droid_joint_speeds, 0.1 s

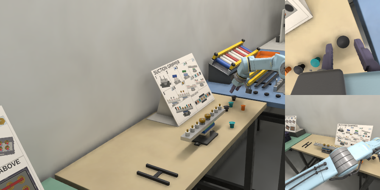R joints 48 67 22 40 -23 56 -39, 683 -494 67, 47 -13 -87, -26 -97 0, 43. Torso joints 498. Base. Camera 28 1241 715, 56 -76 -34, -81 -58 -5

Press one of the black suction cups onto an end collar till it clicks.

[0.02, 0.03, 0.02, 0.01, 0.03, -0.08, 0.00, 0.41, -0.001, 0.000, 0.000, 0.00]
